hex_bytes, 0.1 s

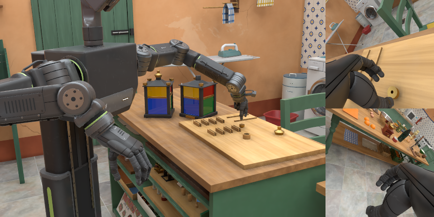R -83 346 723, 0 100 0, 99 0 -17, 40, tips 13 13 104, 18 66 105, 3 66 106, -10 66 102, -23 68 92. L 356 495 1637, 0 100 0, -41 0 -91, 40, tips 13 -13 104, 20 -65 105, 5 -65 105, -8 -33 55, -18 -32 50. Base. Camera 572, -1 26 96, 100 3 0

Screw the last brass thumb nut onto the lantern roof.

7FF8048018008008007F98008008008008008008008008008008008008008008007EC7F488C80080080082C800800800800800800800800800800800800800800800800800800
